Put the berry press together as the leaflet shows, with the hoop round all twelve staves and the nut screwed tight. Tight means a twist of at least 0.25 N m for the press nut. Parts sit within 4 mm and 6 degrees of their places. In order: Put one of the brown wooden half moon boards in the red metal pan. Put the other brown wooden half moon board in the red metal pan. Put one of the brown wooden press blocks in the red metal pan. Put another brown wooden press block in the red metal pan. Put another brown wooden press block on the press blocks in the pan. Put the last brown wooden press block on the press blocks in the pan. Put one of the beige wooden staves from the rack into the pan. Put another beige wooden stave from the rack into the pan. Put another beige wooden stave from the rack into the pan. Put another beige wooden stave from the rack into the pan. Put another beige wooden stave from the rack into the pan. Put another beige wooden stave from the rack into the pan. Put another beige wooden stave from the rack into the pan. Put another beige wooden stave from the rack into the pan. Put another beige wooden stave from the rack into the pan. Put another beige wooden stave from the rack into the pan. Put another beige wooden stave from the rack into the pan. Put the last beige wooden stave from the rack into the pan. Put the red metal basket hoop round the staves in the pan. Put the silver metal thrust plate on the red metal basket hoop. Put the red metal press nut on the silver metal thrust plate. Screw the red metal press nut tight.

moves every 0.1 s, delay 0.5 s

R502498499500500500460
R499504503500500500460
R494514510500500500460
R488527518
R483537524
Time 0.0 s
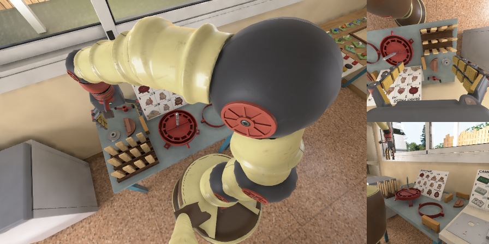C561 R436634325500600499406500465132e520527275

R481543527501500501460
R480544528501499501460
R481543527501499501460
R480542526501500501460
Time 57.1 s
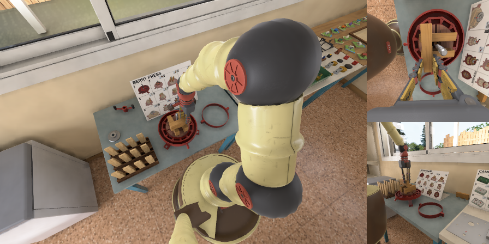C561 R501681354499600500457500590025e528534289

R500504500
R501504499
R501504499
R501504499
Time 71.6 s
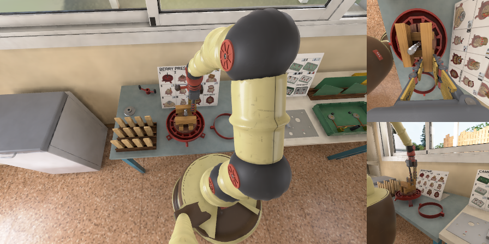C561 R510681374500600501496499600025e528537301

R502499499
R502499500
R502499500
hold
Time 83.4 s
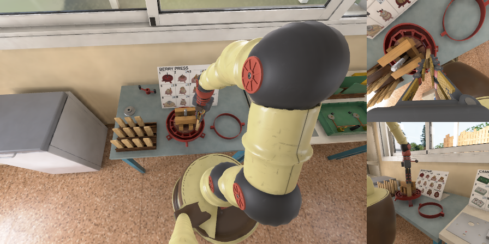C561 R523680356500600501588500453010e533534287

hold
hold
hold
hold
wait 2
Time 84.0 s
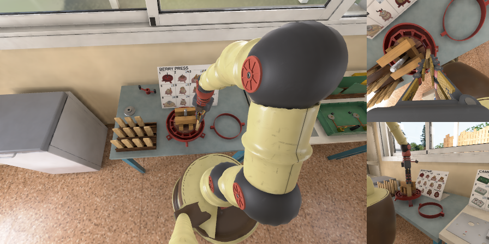C561 R524681356500600501588500453010e534534287

R500486499
R499473499500501500513
R493459498500503500500
R484457497500507500500
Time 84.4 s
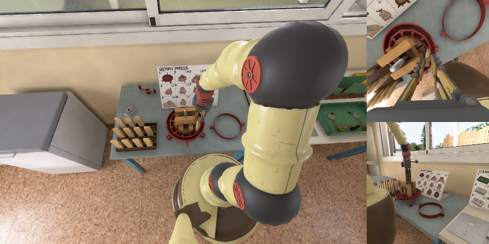C561 R524681356500600501588500453019e533534287

R468471497500512500500
R455493496499517500500
R449509495499520500500
R448515494499521501500
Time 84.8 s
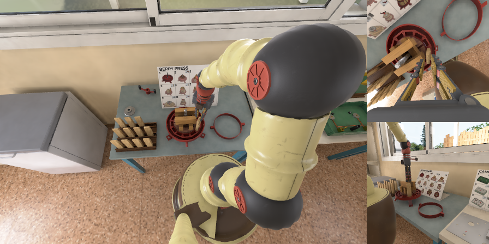C561 R522671355500600501587500452019e534531280

R448516493500521501500
R447515493500521501500
R447515494500521502500
R448515495500521502500
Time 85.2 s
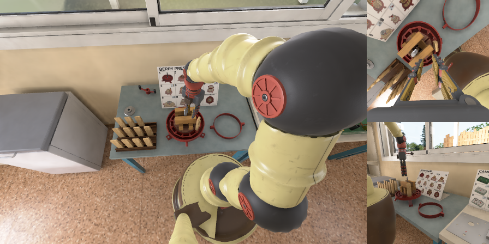C561 R506666354501600501575499434032e532530279

R448516495500520502500
R447516495500520502500
R449516494500520502500
R452514493500519501500
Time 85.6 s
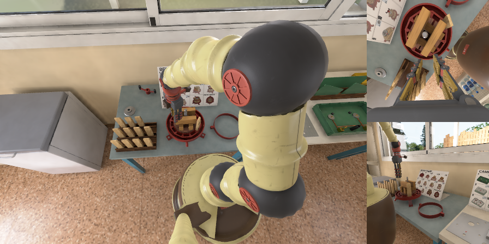C561 R484672351502600501552499415032e523533287

R459512494499516501500
R466509496500513502500
R477506498500510502500
R486503498500507501500
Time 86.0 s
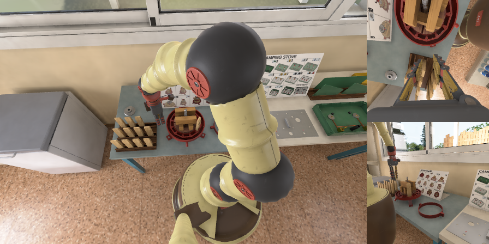C561 R462679349502600500526500403032e511538294

R493501498
R498500499500501501500
hold
hold
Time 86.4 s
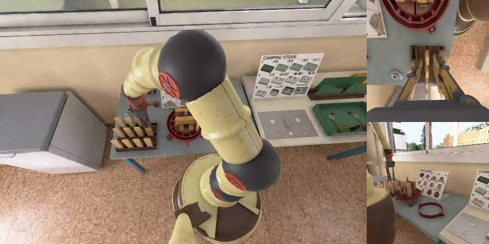C561 R448683348501600500507500400032e502542297

hold
hold
R502508499
R503516499
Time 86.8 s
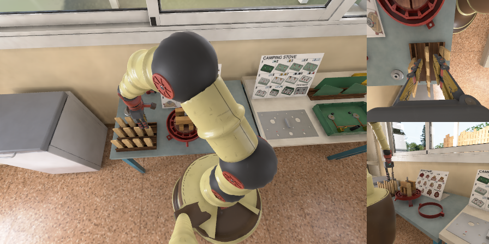C561 R446684347501600500503500400032e501543298

R503522499
R501519501500500501468
R501515500
R501510499
hold
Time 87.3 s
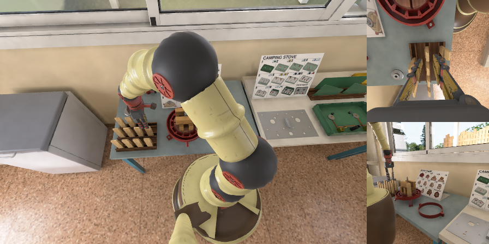C561 R446687347501600500503500400032e499544299

R501500499
hold
hold
hold
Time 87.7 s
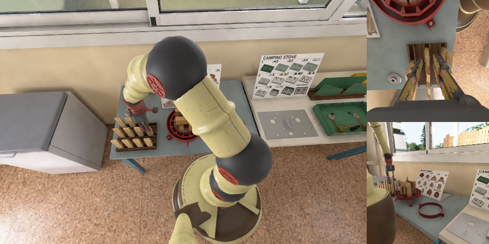C561 R446695347500600499503499400032e496548302

R502485500
R503470500500501500500
R508454502501503500500
R515448503500506500500
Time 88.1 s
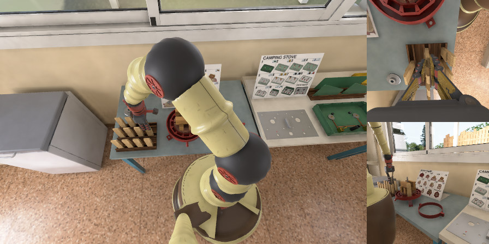C561 R446696347500600499503499400011e496548302

R522447505500511500500
R529451505499516499500
R538456507499520499500
R543460509499523499500
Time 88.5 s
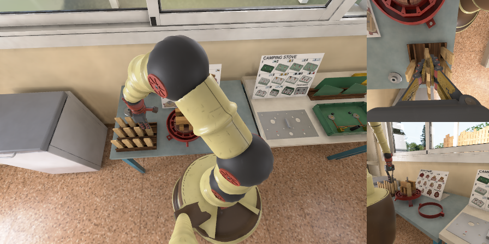C561 R447688347500600500502500400010e502543298

R547463510500524499500
R547464511500524499500
R547465510500525499500
R548465509500525499500
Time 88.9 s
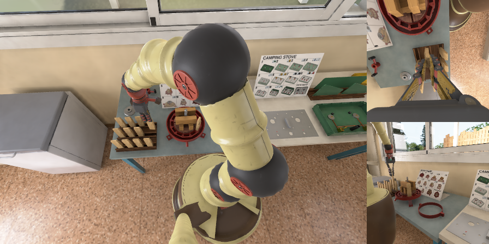C561 R456668349500600500485500401010e515534289

R549465509500525499500
R550465510499526499500
R553473511499528498500
R556482512500529498500
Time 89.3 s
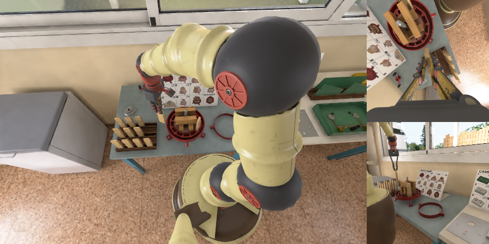C561 R473653354499600500453499412010e527529280

R558493511500530498500
R559502510500530499500
R555515509500528499500
R547526509500525499500
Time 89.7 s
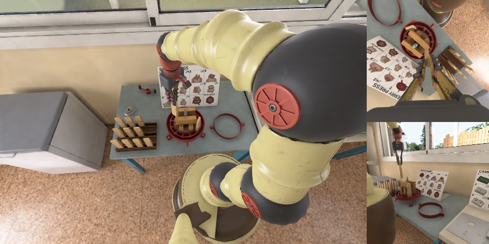C561 R492639358498600499425498434010e534527272

R533540507500518498500
R520550504500511498500
R510555502500507499500
R504553502501504500500
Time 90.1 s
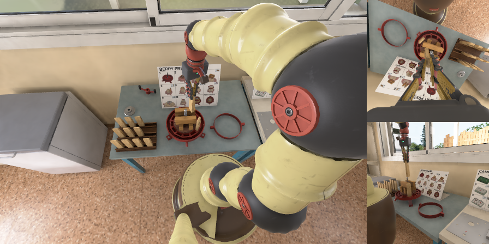C561 R515638362498600499404498471010e536527271

R498546500501502500500
R493536498
R491525497
R492516497
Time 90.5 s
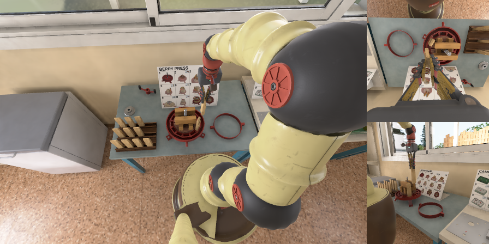C561 R526655365499600498400499493010e535530282

R496508498
hold
hold
hold
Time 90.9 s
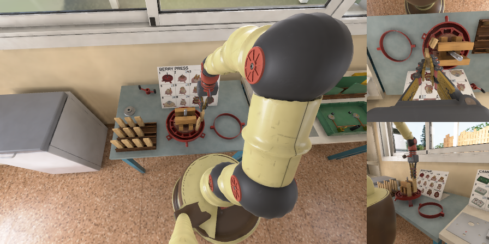C561 R525673365500600499400500496010e534534291

R499499499
R498500499
R498502499
R499504499
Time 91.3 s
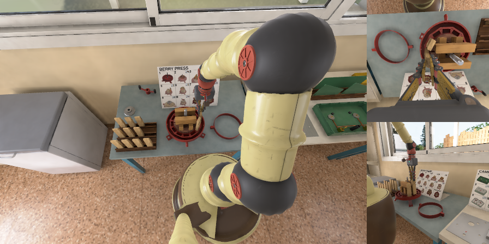C561 R523677365499600499400499496010e534534293

R500505499
R500505499
R501505499
R501504499
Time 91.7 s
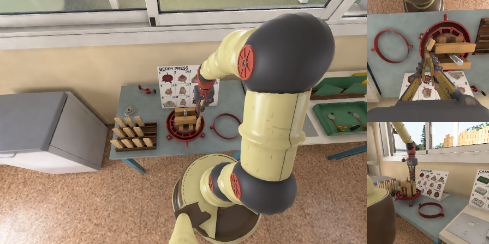C561 R522677365499600499400499496010e533535293

hold
hold
hold
R500498499500501500514
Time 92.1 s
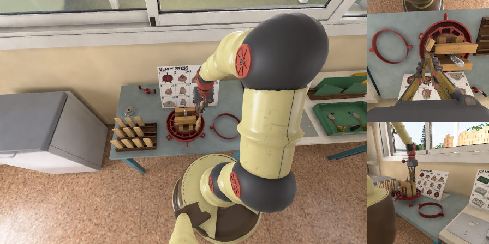C561 R522680365499600499400499496010e533536295

R500498499500501500509
hold
R501499499
hold
hold
